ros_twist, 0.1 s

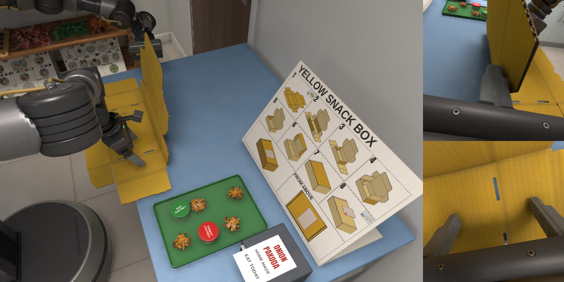R 535 -101 817, 35 0 -94, 0 -100 0, 100. L 647 128 912, -20 -94 -29, -98 21 -1, 0. Base. Camera 540 -703 1528, 24 59 -77, 93 -38 0

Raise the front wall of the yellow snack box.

right_twist: {linear: {x: 0.000, y: 0.000, z: 0.000}, angular: {x: 0.00, y: 0.00, z: 0.00}}
right_gripper: {position: 0.100}
left_twist: {linear: {x: 0.089, y: 0.032, z: -0.107}, angular: {x: 0.14, y: -0.03, z: 0.58}}
left_gripper: {position: 0.000}
cmd_vel: {linear: {x: 0.000, y: 0.000}, angular: {z: 0.00}}
